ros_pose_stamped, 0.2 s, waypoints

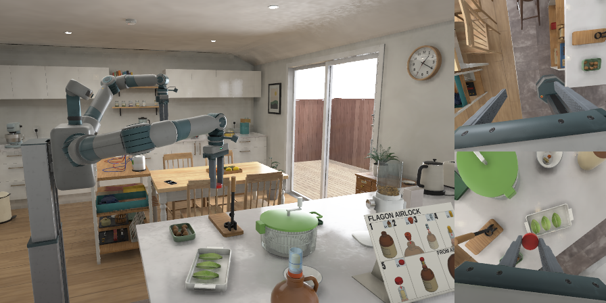R 596 -501 327, 0 0 -100, -80 -61 0, 44. L 552 332 538, 0 0 -100, 0 -100 0, 128. Base. Camera 151 -1686 680, 38 91 -17, 92 -39 -1
right_pose: {position: {x: 0.5962, y: -0.5011, z: 0.3275}, orientation: {x: 0.896, y: -0.444, z: 0.001, w: 0.001}}
right_gripper: {position: 0.0437}
left_pose: {position: {x: 0.5520, y: 0.3317, z: 0.5379}, orientation: {x: -1.000, y: -0.001, z: 0.000, w: 0.000}}
left_gripper: {position: 0.1280}
base: {forward: 0.0000, left: 0.0000, turn_left: 0.000}

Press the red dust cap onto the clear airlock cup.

right_pose: {position: {x: 0.5960, y: -0.5011, z: 0.3276}, orientation: {x: 0.896, y: -0.444, z: 0.001, w: 0.002}}
right_gripper: {position: 0.0339}
left_pose: {position: {x: 0.5518, y: 0.3317, z: 0.5380}, orientation: {x: -1.000, y: -0.001, z: 0.000, w: 0.000}}
base: {forward: -0.0080, left: -0.0619, turn_left: 0.003}
